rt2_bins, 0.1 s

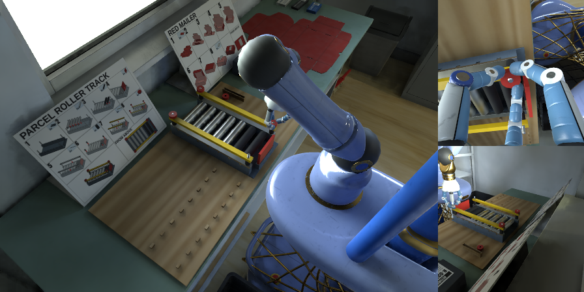R 325 -143 119, 0 1 -100, -76 65 1, 21, tips 0 -18 145, 16 -3 144, -11 18 145. Base. Camera 78 549 900, 35 -50 -79, -82 -57 0

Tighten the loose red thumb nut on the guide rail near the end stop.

0 128 128 128 128 128 128 244 128 126 129 133 123 129 128 135 131 128 128 128
